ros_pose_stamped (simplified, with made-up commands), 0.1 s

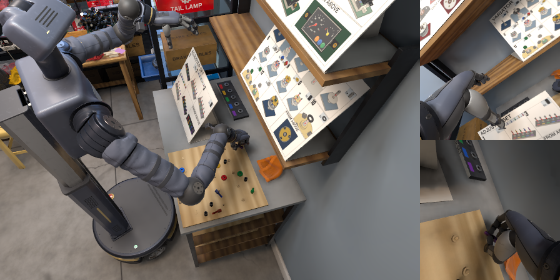R 592 -270 42, 6 -24 -97, 97 25 0, 0, tips 18 36 106, 19 54 108, 7 44 64, -10 41 58, -22 41 53. L 511 46 492, 38 -16 -91, -85 34 -41, 96, tips 15 12 123, 21 -106 124, 4 -106 125, -13 -107 122, -28 -104 102. Base. Camera 74 -769 1082, 33 48 -81, 82 -57 -1
right_pose: {position: {x: 0.5916, y: -0.2697, z: 0.0425}, orientation: {x: 0.608, y: 0.783, z: -0.079, w: 0.099}}
right_gripper: {position: 0.0000}
right_thumb: {thumb_x: 0.0175, thumb_y: 0.0362, thumb_z: 0.1058}
right_index: {index_x: 0.0191, index_y: 0.0539, index_z: 0.1076}
right_middle: {middle_x: 0.0066, middle_y: 0.0441, middle_z: 0.0644}
right_ring: {ring_x: -0.0097, ring_y: 0.0413, ring_z: 0.0579}
right_little: {little_x: -0.0216, little_y: 0.0408, little_z: 0.0527}
left_pose: {position: {x: 0.5106, y: 0.0457, z: 0.4915}, orientation: {x: -0.548, y: 0.810, z: -0.174, w: 0.115}}
left_gripper: {position: 0.0960}
left_thumb: {thumb_x: 0.0150, thumb_y: 0.0120, thumb_z: 0.1231}
left_index: {index_x: 0.0211, index_y: -0.1057, index_z: 0.1242}
left_middle: {middle_x: 0.0040, middle_y: -0.1062, middle_z: 0.1253}
left_ring: {ring_x: -0.0125, ring_y: -0.1069, ring_z: 0.1215}
left_little: {little_x: -0.0281, little_y: -0.1044, little_z: 0.1022}
base: {forward: 0.0000, left: 0.0000, turn_left: 0.000}

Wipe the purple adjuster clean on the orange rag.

right_pose: {position: {x: 0.6034, y: -0.3124, z: 0.0593}, orientation: {x: 0.620, y: 0.776, z: -0.075, w: 0.090}}
right_thumb: {thumb_x: 0.0183, thumb_y: 0.0387, thumb_z: 0.1041}
right_index: {index_x: 0.0198, index_y: 0.0507, index_z: 0.1055}
right_middle: {middle_x: 0.0066, middle_y: 0.0446, middle_z: 0.0642}
right_ring: {ring_x: -0.0097, ring_y: 0.0411, ring_z: 0.0581}
right_little: {little_x: -0.0214, little_y: 0.0409, little_z: 0.0526}
left_pose: {position: {x: 0.5107, y: 0.0453, z: 0.4915}, orientation: {x: -0.548, y: 0.810, z: -0.173, w: 0.115}}
